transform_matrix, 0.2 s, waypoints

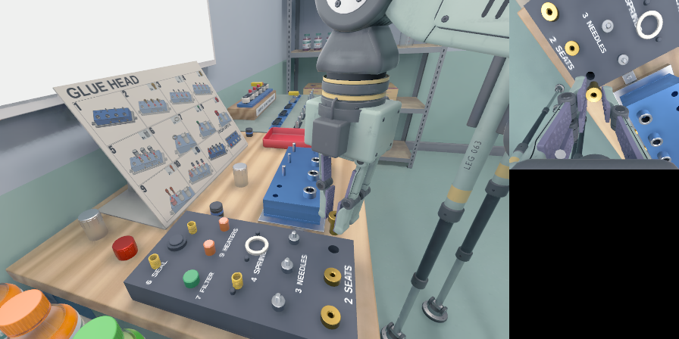R 622 -82 65, 0 0 -100, 27 -96 0, 19. Base. Camera 828 105 277, -37 -80 -48, -89 45 -6
matrix: 0.964 0.265 0.001 0.622 0.265 -0.964 0.001 -0.082 0.001 -0.001 -1.000 0.065; gripper: 0.019
base: 0.000 0.000 0.000

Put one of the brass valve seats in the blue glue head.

matrix: 0.964 0.265 -0.001 0.600 0.265 -0.964 0.003 -0.115 0.000 -0.003 -1.000 0.084; gripper: 0.010
